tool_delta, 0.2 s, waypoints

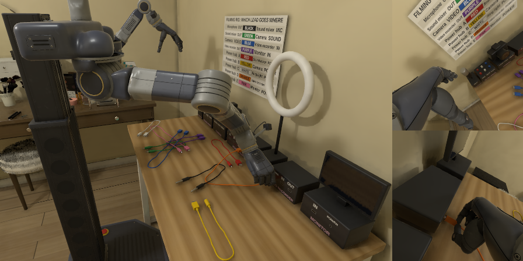R 257 544 704, 22 97 9, 37 0 -93, 0, tips 17 38 106, 19 52 108, 7 45 63, -10 42 56, -22 42 51. L -139 152 1330, 0 100 0, -96 0 -29, 96, tips 15 12 123, 21 -106 124, 4 -106 125, -13 -107 122, -28 -104 102. Base. Camera 567, 0 43 91, 100 0 0

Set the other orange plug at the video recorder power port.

R509500498500501499500t503516490i504484489m500500500r500500500l500500500 L499497501500500500500 B500500500
